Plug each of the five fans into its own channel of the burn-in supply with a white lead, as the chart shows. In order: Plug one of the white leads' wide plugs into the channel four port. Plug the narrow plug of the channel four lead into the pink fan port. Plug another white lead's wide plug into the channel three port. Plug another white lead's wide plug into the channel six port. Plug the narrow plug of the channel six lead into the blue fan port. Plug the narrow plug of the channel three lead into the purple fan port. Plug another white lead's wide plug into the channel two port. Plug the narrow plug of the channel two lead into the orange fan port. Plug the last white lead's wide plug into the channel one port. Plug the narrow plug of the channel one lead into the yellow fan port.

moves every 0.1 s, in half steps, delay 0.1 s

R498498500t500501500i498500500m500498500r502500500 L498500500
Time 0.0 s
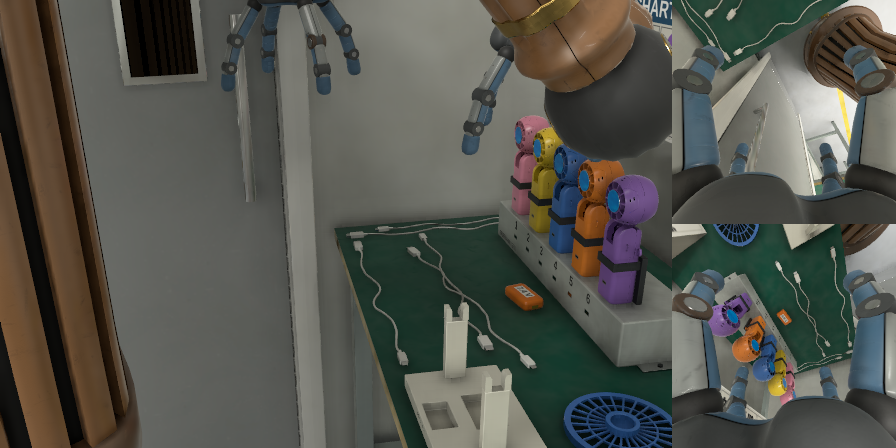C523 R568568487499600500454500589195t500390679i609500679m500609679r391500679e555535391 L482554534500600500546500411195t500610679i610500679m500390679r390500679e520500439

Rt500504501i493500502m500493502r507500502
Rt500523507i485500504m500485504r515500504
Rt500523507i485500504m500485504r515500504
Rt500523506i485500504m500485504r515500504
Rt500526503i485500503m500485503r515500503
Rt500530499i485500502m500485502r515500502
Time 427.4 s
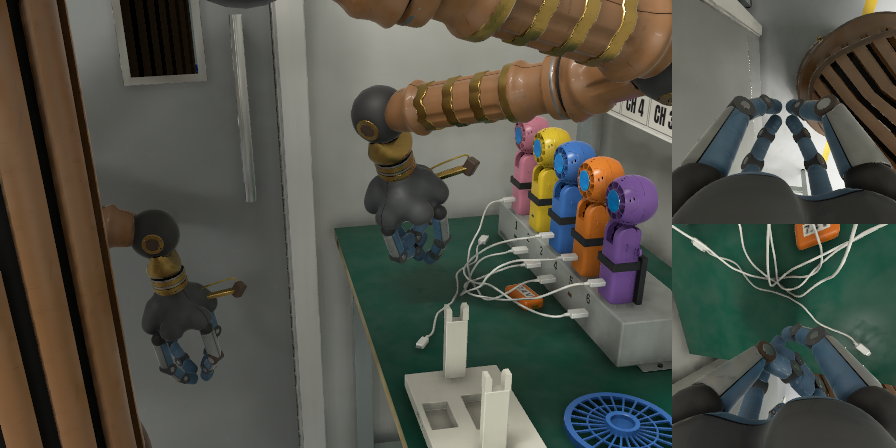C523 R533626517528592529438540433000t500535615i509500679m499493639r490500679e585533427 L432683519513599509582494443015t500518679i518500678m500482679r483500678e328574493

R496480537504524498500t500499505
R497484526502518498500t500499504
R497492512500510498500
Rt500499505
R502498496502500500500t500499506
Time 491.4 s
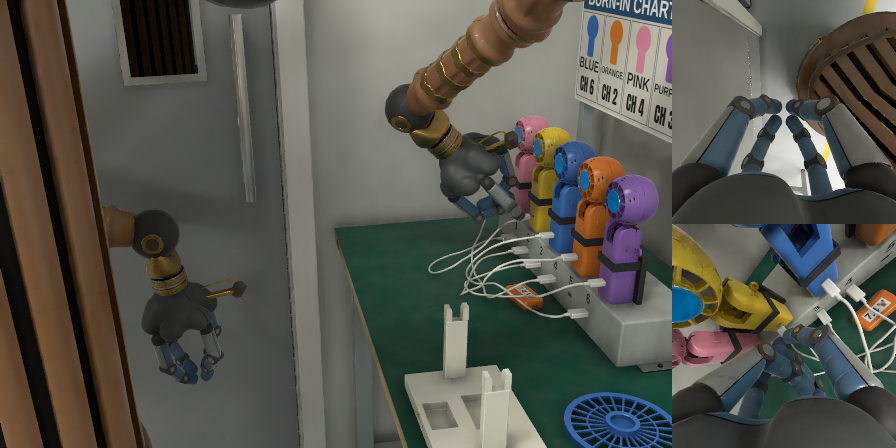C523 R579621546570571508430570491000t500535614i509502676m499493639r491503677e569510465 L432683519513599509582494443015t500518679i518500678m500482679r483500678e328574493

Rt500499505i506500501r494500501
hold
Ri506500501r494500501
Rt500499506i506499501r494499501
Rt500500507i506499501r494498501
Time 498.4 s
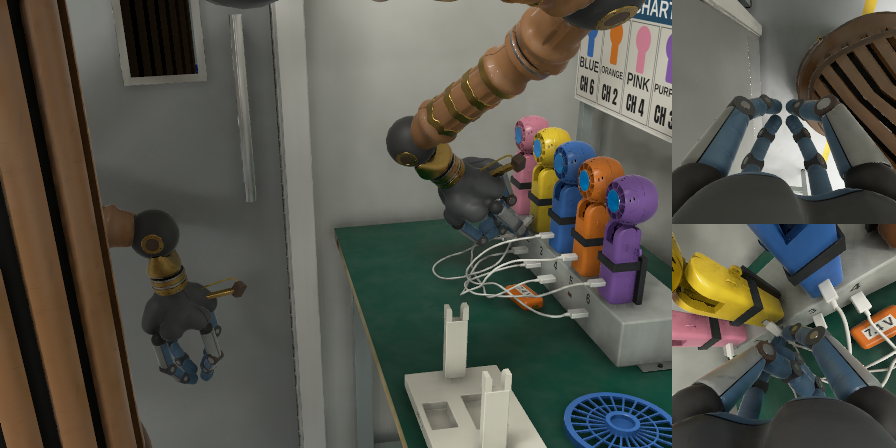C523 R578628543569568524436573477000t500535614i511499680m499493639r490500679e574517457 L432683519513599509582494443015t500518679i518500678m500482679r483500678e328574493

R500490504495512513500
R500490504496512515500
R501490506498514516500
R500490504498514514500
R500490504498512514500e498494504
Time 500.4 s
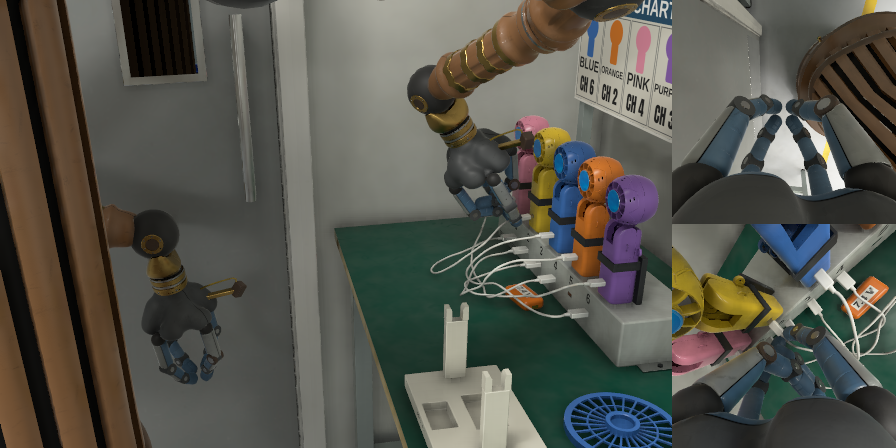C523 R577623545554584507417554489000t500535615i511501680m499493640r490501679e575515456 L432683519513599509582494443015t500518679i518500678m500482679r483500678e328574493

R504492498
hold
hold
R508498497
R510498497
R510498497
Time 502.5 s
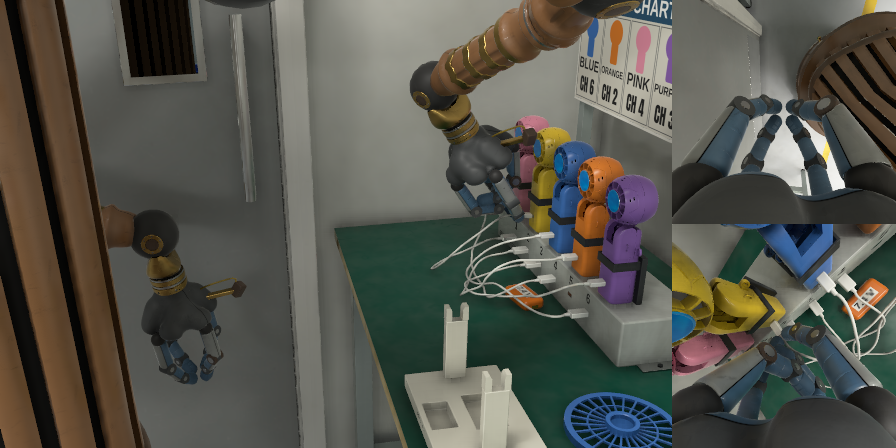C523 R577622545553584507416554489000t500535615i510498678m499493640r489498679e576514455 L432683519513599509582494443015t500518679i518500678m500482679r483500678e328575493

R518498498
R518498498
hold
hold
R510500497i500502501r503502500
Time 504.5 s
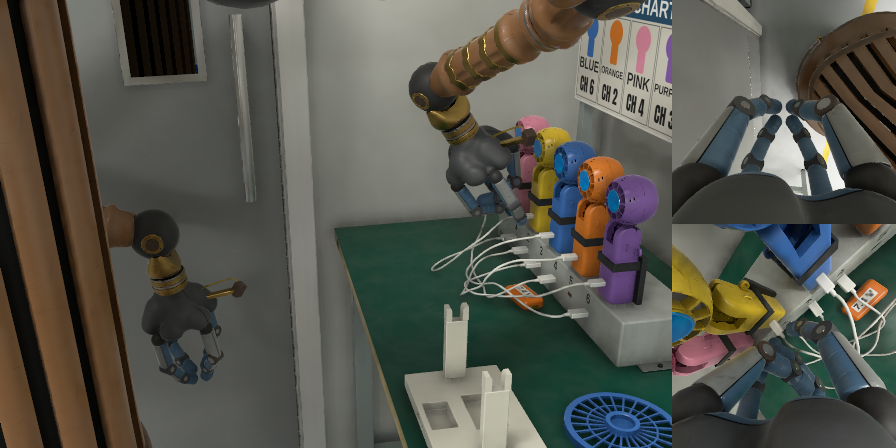C523 R577622545554584507417554489000t500534614i519499680m499492639r481499681e576514455 L432683519513599509582494443015t500518679i518500678m500482679r483500678e328574493

Rr499501499
Ri499500499r500501498
Ri500500499r501500498
Rt500499505
hold
R498494496
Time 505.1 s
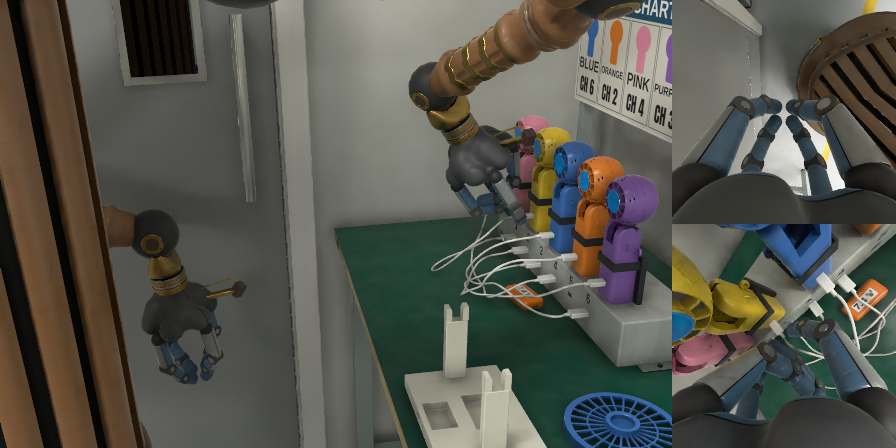C523 R577622545554584507417554489000t500535615i519500679m499493640r480500679e576514455 L432683519513599509582494443015t500518679i518500678m500482679r483500678e328574493

R489482495500500496500
R479470494501500494500t500499506e494482515
R471466495501500494500t500499507e494476515
R467466493499500494500
R457460491
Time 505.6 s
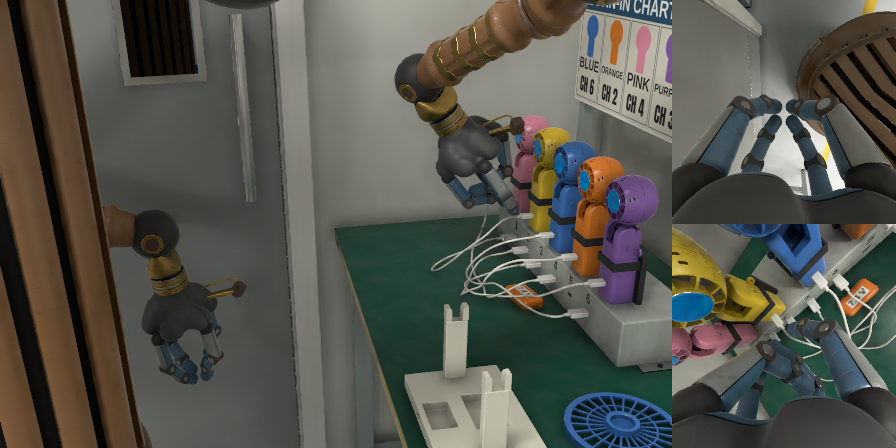C523 R573616544557582507419558490000t500535615i520500679m499493639r480500679e575510457 L432683519513599509582494443015t500518679i518500678m500482679r483500678e328574493

R446456486
R441458472500498500500t500499505
R440462462500494500500t500499504e504476496
R441468454500494500500e505476493
R442470448500494500500t500499505e505480493
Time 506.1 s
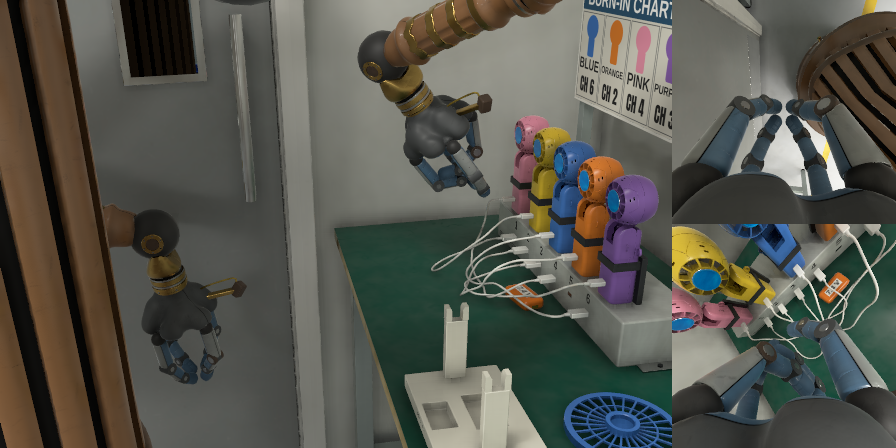C523 R558604538558581509420559487000t500535614i520500679m499493640r480500679e575504457 L432682519513599509582494443015t500518679i518500678m500482679r483500678e329574493

R442474446498492500500t500499506e505484493
R442470450498492500500t500500507e502480496
R442470450498492500500
R442472450498492500500
R444474450500494500500t500499507
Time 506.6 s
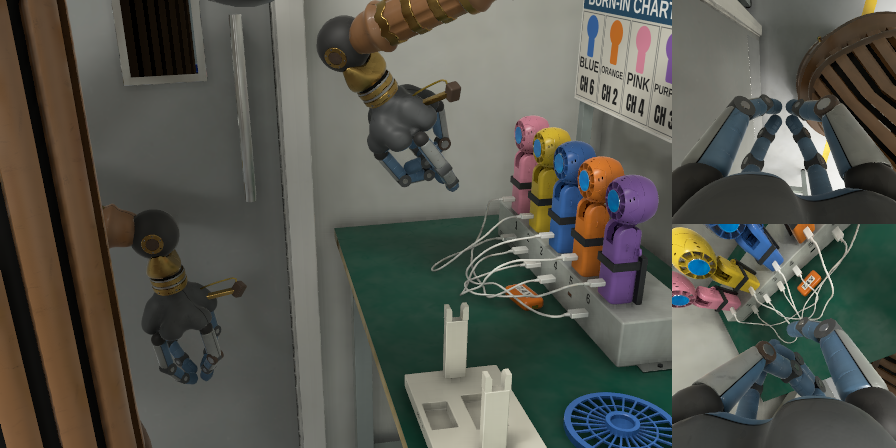C523 R541597524557581514421559481000t500535615i520500679m499493639r480500679e576498456 L432683519513599509582494443015t500518679i518500678m500482679r483500678e328574493

R447476453500494500500t500499505
R456482460498494500500e495488509
R466486467498496500500
R480492480
Rt500499506
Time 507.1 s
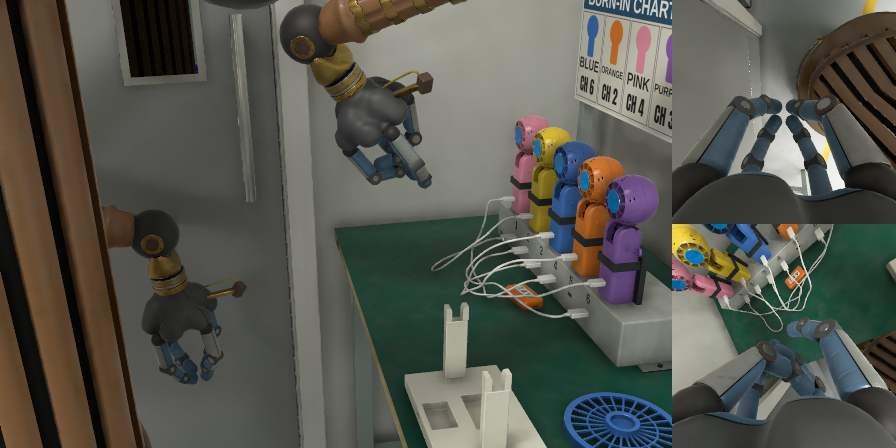C523 R529592514556581517422559476000t500535615i520500679m499493639r480500679e576496457 L432683519513599509582494443015t500518679i518500678m500482679r483500678e328575493

Rt500499507
hold
R500498498t500495519i506500500m501494499r494500500
Rt500491525m501500504
Rt500491525i511500503m501508509r488500504
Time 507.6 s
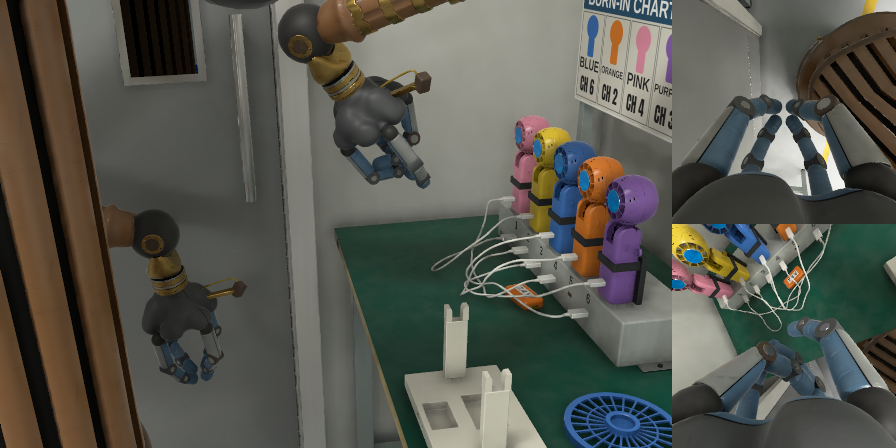C523 R529592514556581517422558476000t500535616i522500679m500493643r478500679e575496457 L432683519513599509582494443015t500518679i518500678m500482679r483500678e328575493

Rt500493512i514500505m500508509r486500505
Rt500493511i514500504m500509509r486500504
Rt500488525i513500504m500509509r488500503
Rt500488524i512500502m500510508r489500502
Rt500486524i512500502m500510508r489500502
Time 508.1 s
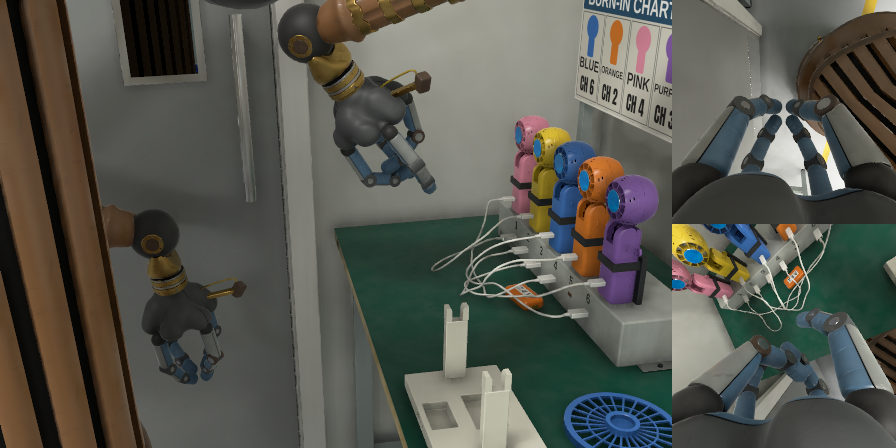C523 R529592514556581517422558476000t500527634i540500684m500508659r460500684e575496457 L432683519513599509582494443015t500518679i518500678m500482679r483500678e328575493

Rt500483523i511500501m500511507r490500501
Rt500482522i511500501m500512507r490500501
Rt500481521i511500500m500512506r490500500
Rt500479520i510500500m500513506r490500500
Rt500477516i510500500m500513505r490500500
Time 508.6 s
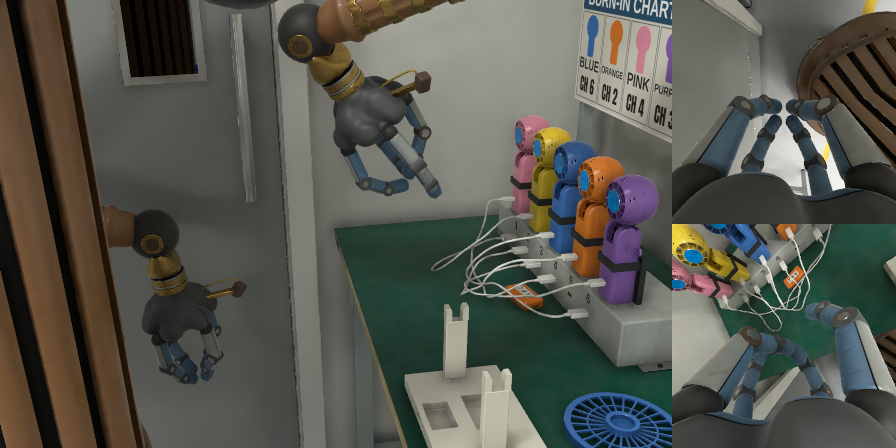C523 R529592514556581517422558476003t500504664i556500685m500527671r445500686e575496457 L432683519513599509582494443015t500518679i518500678m500482679r483500678e328575493

Rt500478513i511500500m500513505r490500500
Rt500480509i511500499m500513504r490500499
Rt500482506i510500499m500514504r490500499
Rt500483505i510500499m500514504r490500499
Rt500483504i510500499m500514503r489500499
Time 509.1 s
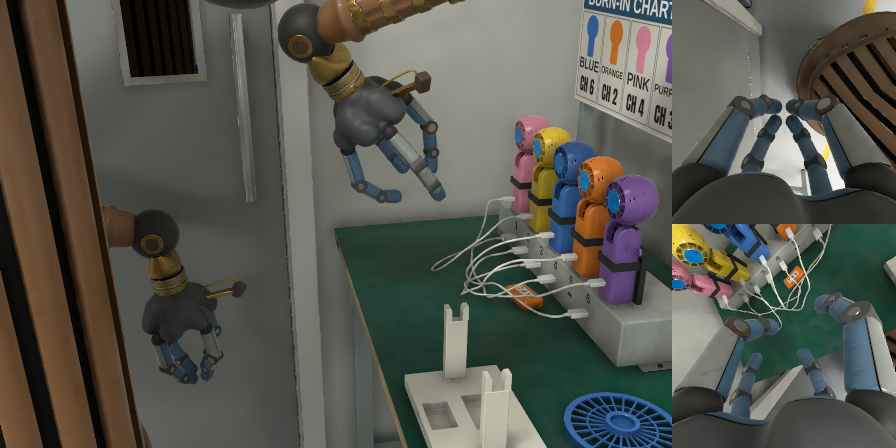C523 R529592514556581517422558476054t500473682i571500685m500547679r431500685e575496457 L432683519513599509582494443015t500518679i518500678m500482679r483500678e328575493

Rt500483502i510500498m500514502r490500498
Rt500482502i509500498m500514502r490500498
Rt500480502i509500498m500514501r490500498
Rt500479502i510500498m500515501r489500498
Rt500480500i510500497m500515500r490500497
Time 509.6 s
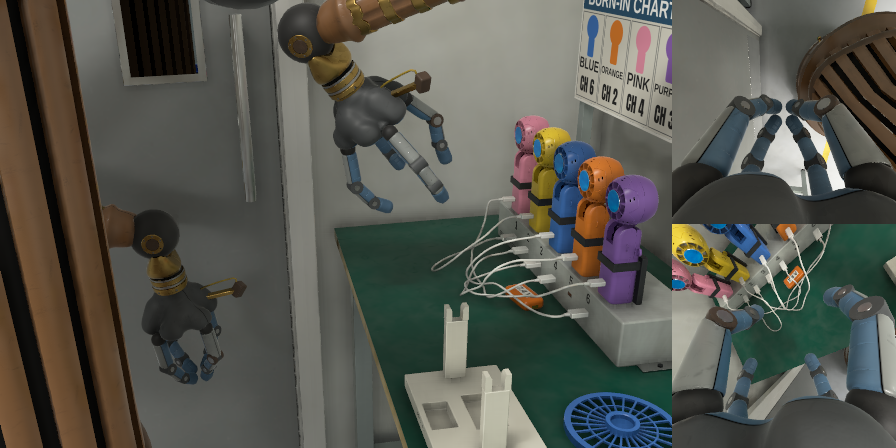C523 R529592514556581517422558476104t500444686i585500682m500567682r416500683e575496457 L432683519513599509582494443015t500518679i518500678m500482679r483500678e328575493

Rt500482499i510500497m500515499r490500497
Rt500484498i508500498m500515499r492500498
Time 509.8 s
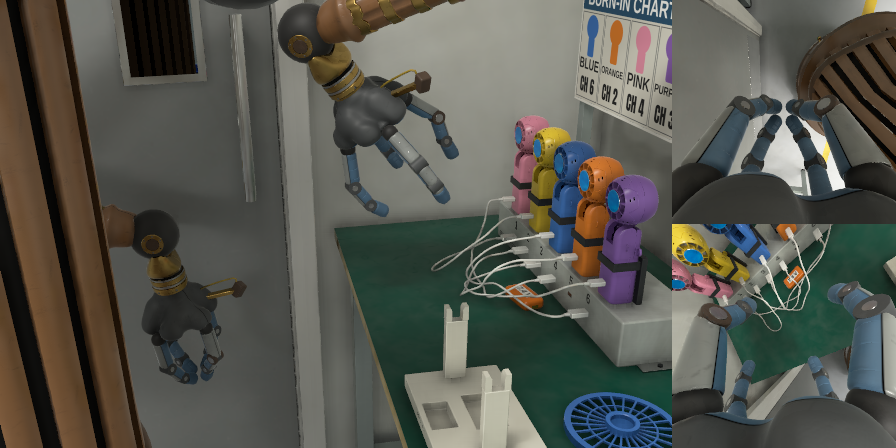C523 R529592514556581517422558476126t500431686i591500681m500577682r410500681e575496457 L432683519513599509582494443015t500518679i518500678m500482679r483500678e328575493

Rt500484497m500514498r494500498
Rt500484496i502500499m500513497
Rt500484495m500510497
Rt500486496
Rt500492497
Rt500498498m500501500
Rt500501499
done
